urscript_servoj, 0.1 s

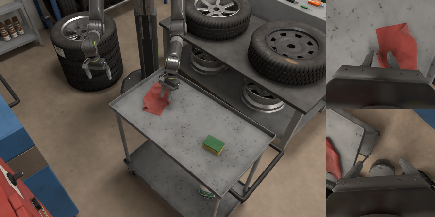R joints 40 5 71 12 -107 19, 619 -182 922, 3 8 -100, -15 -99 -9, 110. L joints 43 7 49 18 -75 -31, 694 194 853, 26 -17 -95, -57 -82 -1, 40. Torso joints 807. Camera 1772 280 2001, -65 -6 -76, -6 100 -3
servoj([0.7022, 0.0825, 1.2338, 0.2086, -1.8639, 0.3248]) # right
rq_move(0) # right
servoj([0.7564, 0.1272, 0.8483, 0.3121, -1.3049, -0.5361]) # left
rq_move(161) # left
set_torso([0.807])

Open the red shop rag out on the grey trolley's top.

servoj([0.7425, 0.0945, 0.8663, 0.2528, -1.2898, -0.3976]) # left
rq_move(184) # left
